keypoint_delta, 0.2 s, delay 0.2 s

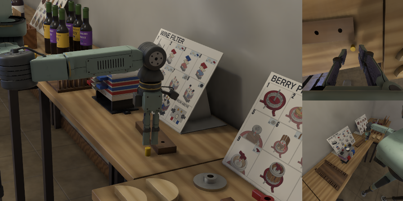R 10 591 1310, 0 100 0, 25 0 -97, 34. Base. Camera 655, 1 34 94, 100 -3 0

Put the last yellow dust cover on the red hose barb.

R500503500500500500500500500 B500500500
